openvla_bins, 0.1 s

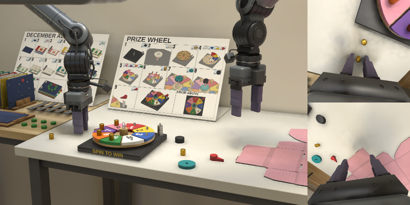R 254 19 1180, 1 97 24, 81 -15 56, 66. L -228 80 1345, 1 97 25, -23 24 -94, 29. Base. Camera 421, -1 -97 -24

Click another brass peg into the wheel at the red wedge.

128 128 128 128 128 128 179 128 128 128 128 128 128 0 128 128 128
